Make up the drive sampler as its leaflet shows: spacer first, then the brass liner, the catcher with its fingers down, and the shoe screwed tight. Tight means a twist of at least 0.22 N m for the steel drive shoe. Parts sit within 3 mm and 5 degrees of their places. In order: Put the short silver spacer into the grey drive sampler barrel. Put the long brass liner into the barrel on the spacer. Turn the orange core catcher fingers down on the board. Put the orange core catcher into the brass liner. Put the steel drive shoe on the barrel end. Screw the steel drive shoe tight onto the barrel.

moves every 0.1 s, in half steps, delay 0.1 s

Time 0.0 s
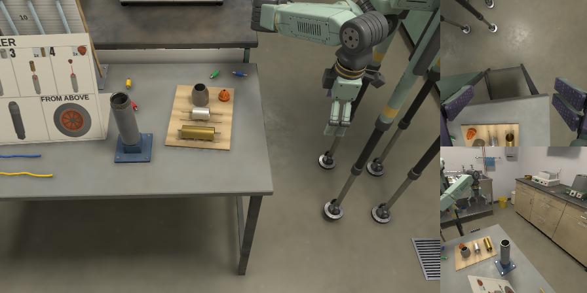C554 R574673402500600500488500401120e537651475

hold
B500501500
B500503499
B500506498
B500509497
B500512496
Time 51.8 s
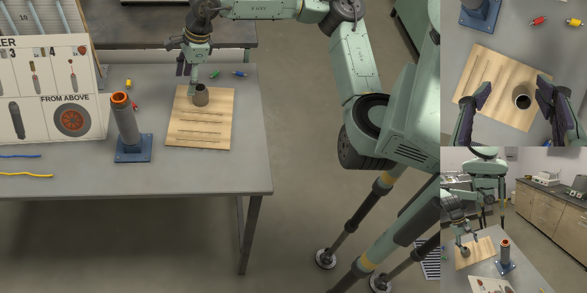C554 R482686444482598494469500595074e581640459

R531528531508500478500
R518516519506500485500
R508508509
hold
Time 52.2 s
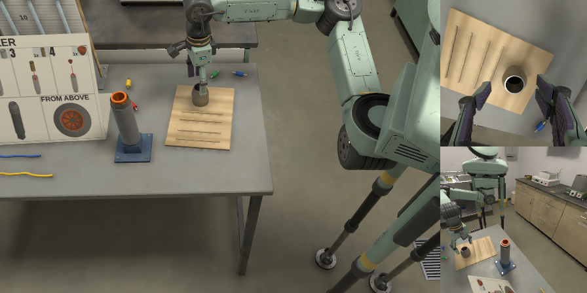C554 R488692451499600499469501595074e579638458

R500500500
hold
R500504500
R500522500
R499544498
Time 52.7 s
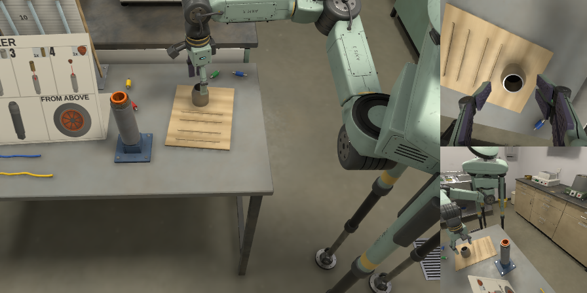C554 R489693451500600500469500595074e579638458

R500554500
R500554500
R501542502
R501528502
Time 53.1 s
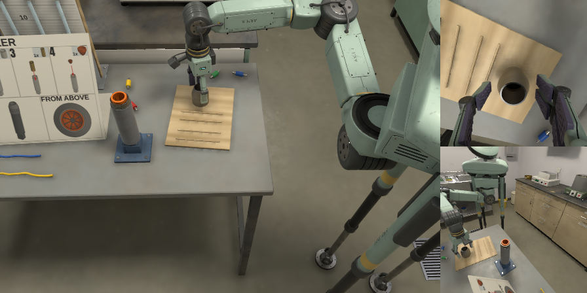C554 R489703451500600500469500595074e579643459

R501514502
R500504500
hold
R500500500500500500469
hold
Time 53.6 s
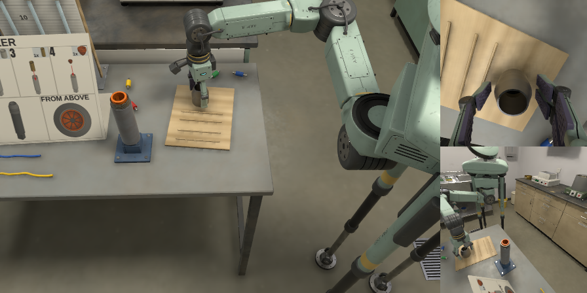C554 R489707452500600500469500595074e579644460

hold
hold
hold
hold
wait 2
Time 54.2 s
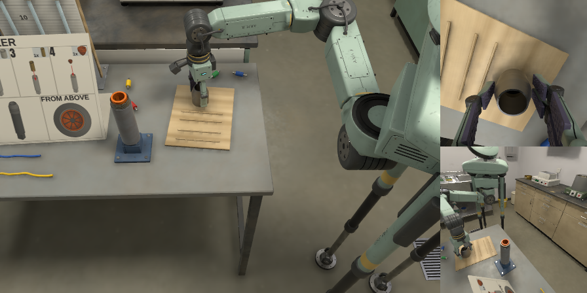C554 R489707452500600500469500595058e579644460

hold
hold
R500494500
R500468500
